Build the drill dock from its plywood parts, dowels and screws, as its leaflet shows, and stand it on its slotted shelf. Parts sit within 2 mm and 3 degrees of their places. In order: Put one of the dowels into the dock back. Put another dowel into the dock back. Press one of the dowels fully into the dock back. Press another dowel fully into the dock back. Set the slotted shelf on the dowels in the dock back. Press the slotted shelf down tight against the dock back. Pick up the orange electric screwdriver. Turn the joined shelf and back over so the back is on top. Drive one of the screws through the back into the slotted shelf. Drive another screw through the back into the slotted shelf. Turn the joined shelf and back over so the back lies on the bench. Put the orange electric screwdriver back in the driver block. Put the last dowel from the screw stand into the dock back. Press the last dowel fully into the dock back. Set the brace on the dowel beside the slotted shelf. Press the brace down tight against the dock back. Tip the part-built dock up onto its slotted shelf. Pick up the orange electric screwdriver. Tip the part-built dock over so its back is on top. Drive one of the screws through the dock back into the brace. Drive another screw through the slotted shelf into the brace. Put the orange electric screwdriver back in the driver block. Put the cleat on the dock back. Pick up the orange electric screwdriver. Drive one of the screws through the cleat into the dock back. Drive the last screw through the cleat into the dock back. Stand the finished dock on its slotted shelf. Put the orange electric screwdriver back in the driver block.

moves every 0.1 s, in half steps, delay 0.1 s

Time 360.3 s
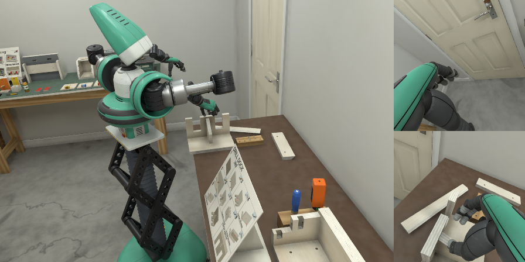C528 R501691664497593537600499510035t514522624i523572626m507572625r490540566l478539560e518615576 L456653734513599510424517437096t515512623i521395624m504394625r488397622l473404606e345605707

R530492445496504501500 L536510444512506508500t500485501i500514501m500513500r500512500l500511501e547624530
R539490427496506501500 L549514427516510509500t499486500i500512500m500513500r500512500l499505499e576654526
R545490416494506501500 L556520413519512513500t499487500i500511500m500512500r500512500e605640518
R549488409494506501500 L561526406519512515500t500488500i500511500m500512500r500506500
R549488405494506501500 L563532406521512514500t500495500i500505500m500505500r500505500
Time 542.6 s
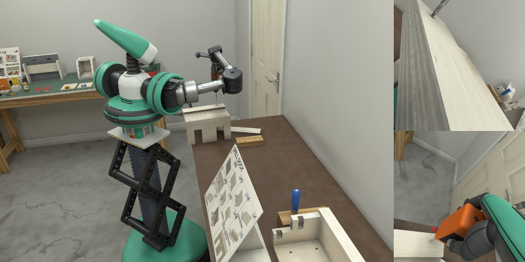C528 R514656705494600495520506598036t516522624i524573625m506573625r490543556l478542551e530623602 L499712673510500401401502490013t514470624i522442625m504442625r487443621l472444609e394687693

hold
hold
hold
hold
hold
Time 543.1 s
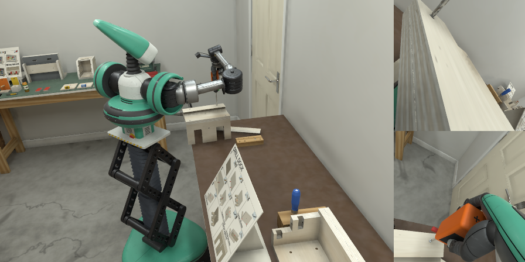C528 R514656705494600495520506598036t516522624i524573625m506573625r490543556l478542551e530623602 L499712672510500401401502490013t514470624i522442625m504442625r487443621l472444609e394687693

hold
hold
hold
R500514496
hold
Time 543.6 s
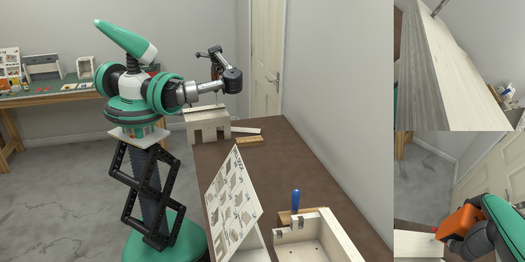C528 R514656705494600495520506598036t516522624i524573625m506573625r490543556l478542551e530623602 L499712672510500401401502490013t514470624i522442625m504442625r487443621l472444609e394687693

hold
hold
hold
hold
hold
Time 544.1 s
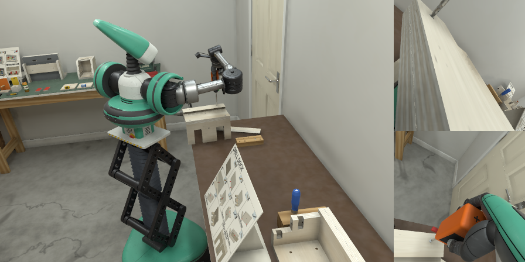C528 R514656705494600495520506598036t516522624i524573625m506573625r490543556l478542551e530623602 L499712672510500401401502490013t514470624i522442625m504442625r487443621l472444609e394687693

R500514496
hold
hold
hold
hold
